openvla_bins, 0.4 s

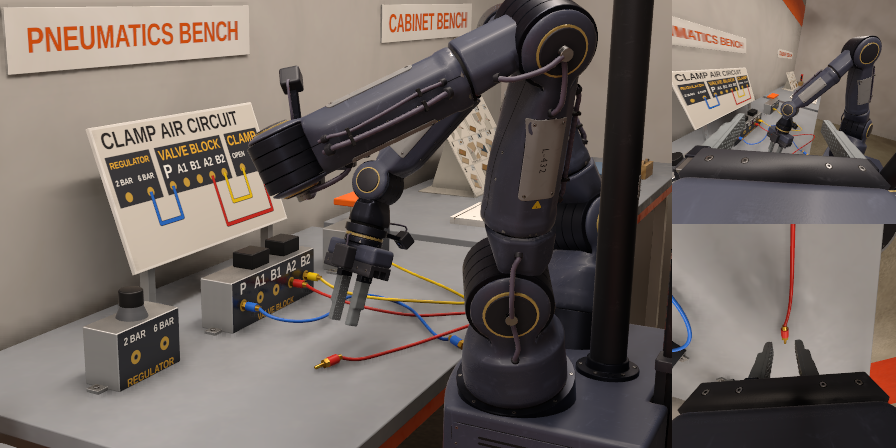R 13 150 1567, -25 97 1, 65 17 -74, 31. L -18 -106 1261, 16 -16 97, 99 -1 -17, 110. Base. Camera 587, 0 -97 -23

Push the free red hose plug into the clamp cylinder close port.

120 158 127 131 138 127 71 128 128 128 128 128 128 255 128 128 128
